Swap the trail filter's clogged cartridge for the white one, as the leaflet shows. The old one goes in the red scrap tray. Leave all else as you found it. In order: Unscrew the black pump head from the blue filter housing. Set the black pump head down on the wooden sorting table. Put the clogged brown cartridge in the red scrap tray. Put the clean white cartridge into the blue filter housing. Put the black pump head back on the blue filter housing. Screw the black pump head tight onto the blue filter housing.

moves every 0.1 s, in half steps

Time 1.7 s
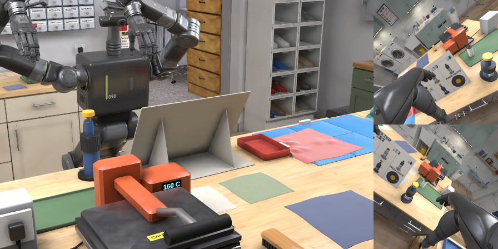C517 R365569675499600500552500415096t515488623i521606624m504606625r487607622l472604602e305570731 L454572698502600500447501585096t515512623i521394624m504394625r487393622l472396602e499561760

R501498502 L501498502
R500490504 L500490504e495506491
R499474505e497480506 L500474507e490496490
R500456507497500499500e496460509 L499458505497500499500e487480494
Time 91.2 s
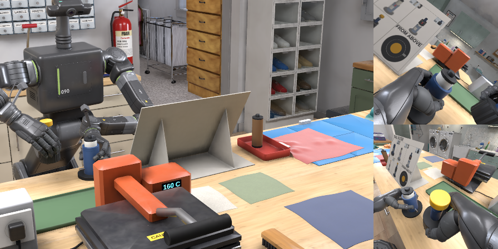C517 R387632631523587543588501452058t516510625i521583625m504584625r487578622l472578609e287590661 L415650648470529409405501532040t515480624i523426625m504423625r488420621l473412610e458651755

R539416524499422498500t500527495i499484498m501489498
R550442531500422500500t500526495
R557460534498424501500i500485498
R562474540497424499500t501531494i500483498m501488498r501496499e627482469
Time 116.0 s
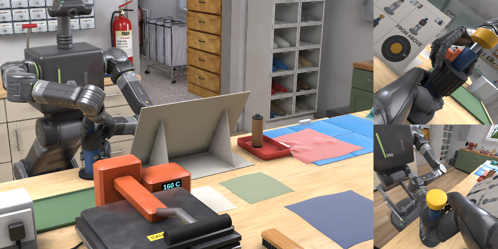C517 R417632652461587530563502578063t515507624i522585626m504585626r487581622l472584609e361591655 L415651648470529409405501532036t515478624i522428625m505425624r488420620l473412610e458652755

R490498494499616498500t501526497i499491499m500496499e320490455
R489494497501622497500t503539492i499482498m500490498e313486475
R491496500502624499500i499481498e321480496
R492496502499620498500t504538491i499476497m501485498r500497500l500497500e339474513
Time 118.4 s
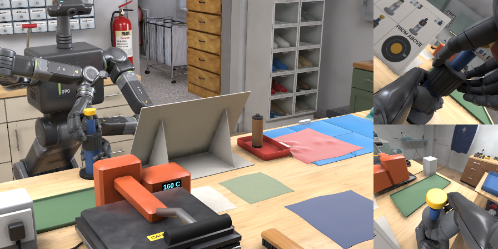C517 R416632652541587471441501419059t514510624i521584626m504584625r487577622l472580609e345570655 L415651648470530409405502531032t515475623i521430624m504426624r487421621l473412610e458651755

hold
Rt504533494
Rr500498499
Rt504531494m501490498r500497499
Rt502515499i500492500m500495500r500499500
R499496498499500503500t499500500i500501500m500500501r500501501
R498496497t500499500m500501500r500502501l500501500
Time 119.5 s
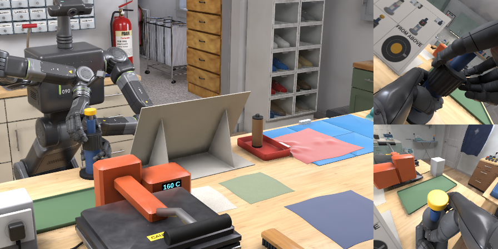C517 R416632651545587481460501408066t515506624i521587626m504587626r487581622l472583609e336571653 L415651648470529409405502532032t515475623i521430624m504426624r487421621l473412610e458651755

R494498494500380500500t500491500i500507500r500512500l501510499e327532500
R497498495500388500500t500494500i500504500m500504500e354538510
R500496496500404500500t500499500r500503499l500503499e394520517 Lt501472490
R503496498500416500500t500503500i500499500
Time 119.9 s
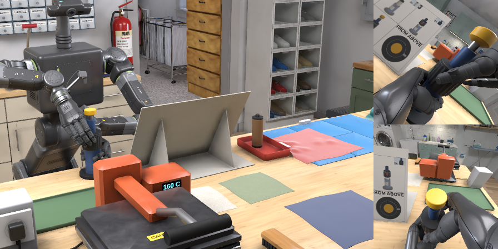C517 R416633651545588517532502405081t515498624i521594626m504593626r487593622l473592608e309576654 L415651648471530409405502531032t516475623i521430624m504426624r487421621l473412610e458651756

R505496497499424498500l499502499e460504511
R504496495501432497500
R504496495501438497500
R505494497499440498500e506536490
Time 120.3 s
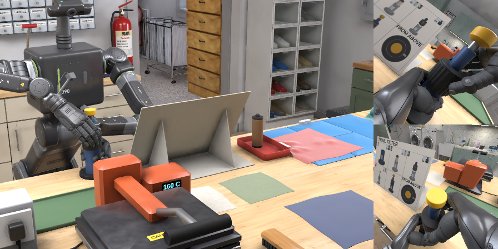C517 R416633651533587536572502430078t515501624i521593626m504593626r487593621l473591609e304577655 L415651648471530409405502531031t516475623i521430624m504427624r487421621l473412610e458651755

R505496497499438498500e513558483 Le500502504
R506498499500430500500e529576479
R505498501500424500500e553576476
R506498503499412498500e577570477 Lt500472491r501507499
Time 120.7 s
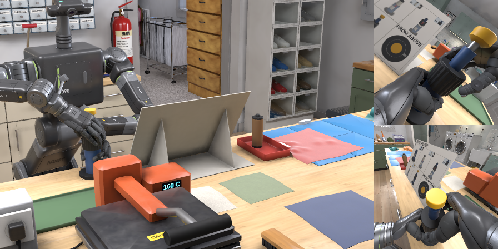C517 R417632651517587546593502463077t515501624i521593626m504593626r487593621l473591609e310590651 L415651648471530409405502531031t515475623i521430624m504427624r487421621l473412610e458651756

R508496502501398497500
R509498504502386499500
R511496507500380500500
R508496509500390500500e664492517
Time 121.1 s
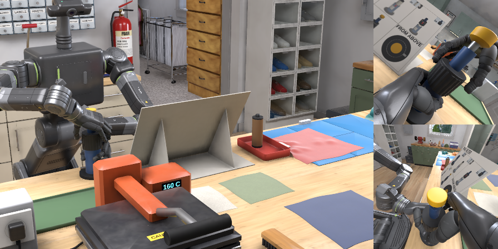C517 R417633652480587545592500540077t515501624i521593626m504593626r487593621l473591609e336597649 L415651648470530409405502531031t515475623i521430624m504427624r488421621l473412610e458652755

R505496509500414500500e631482524
R503496505498438501500e600482526
R500496504497452502500
R501498506498454501500
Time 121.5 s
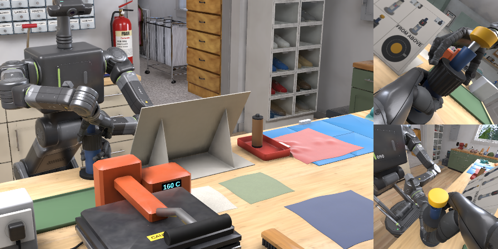C517 R416632652461587531562500578077t515501624i521593626m504593626r487593621l473591609e357595654 L415651648470530409405502531031t515475623i521430624m504427624r488421621l473412610e458651755

R501500506498456501500e567474529
R503498505498472501500
hold
hold
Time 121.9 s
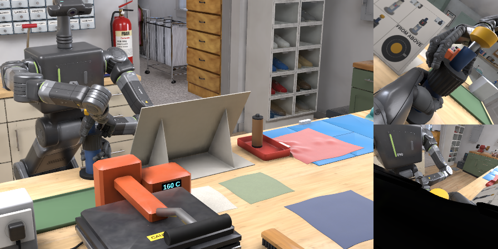C517 R417632652456587522545500589077t515501624i521593626m504593626r487593621l473591609e366591657 L415651648470530409405502532031t515475623i521430624m504427624r488421621l473412610e458651755

hold
hold
R501498502t500503500i500499500m500498500r500497500l500497501
R504498502t500508500i500493500m500492500r500491500l500492501
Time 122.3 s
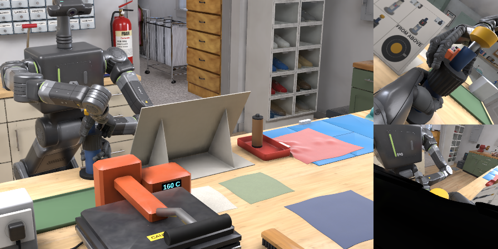C517 R417632652456587522545500589077t515501624i521593626m504593626r487593621l473590609e366591657 L415651648470530409405502531031t515475623i521430624m504427624r488421621l473412610e458651755

R502498503500504500500t500512500i500490500m500489500r500487500l500490500
R501498502500514500500t500512500i500490500m500488500r500488500l499494499
R496498498500550500500t500499500i500500499m500500499r500497500l499501498e426496471
R493498495497590499500t501512499i499495500m500497499l499505499
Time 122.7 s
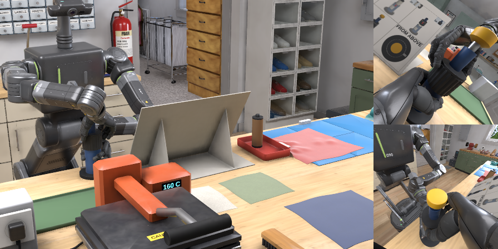C517 R417632652461587530562501578063t515508625i521586625m504586626r487580621l472581609e361591655 L415651648470529409405501532031t515475623i521430624m504427624r488421621l473412610e458651755

R489498493497616499500t501528496i499488499m500494498e319492454
R488498495499624498500t502539491i499480498m500489498e309490473
R490498499502624499500t503536492e318484496
R492498502501620497500t503537490i499476497m501484498r500496500l500496500e343476511
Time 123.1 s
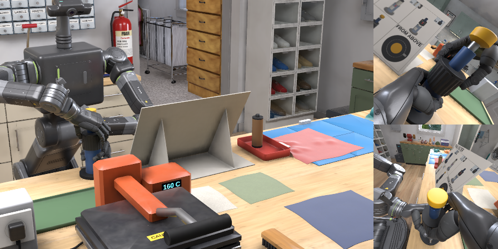C517 R417633652494587549600502508058t515513624i521586625m504586625r487582621l472584609e327589649 L415651648470530409405502531031t515474623i521430624m504427624r488421621l473412610e458651756

R495498503499606498500t503537490e376468520
R495496503499586498500t502538490
R498498504500576500500m500486497e447446524
R499498503501568497500t502537491i499478498m500487498
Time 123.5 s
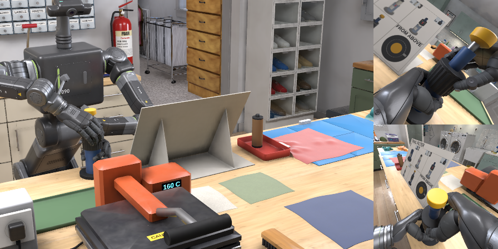C517 R416633652520587544590501457058t516512625i521585625m504584625r487578621l472580609e308581653 L415651648470530409405502532031t515474623i521430624m504427624r488421621l473412610e458651756

R499498503501558497500t502535492i499480498
R498498504500554500500t502533492i499481498m501489498
R499498503501552502500t501532493i499482498e497482506
R500498504498556501500t501530494i499483498e498512497
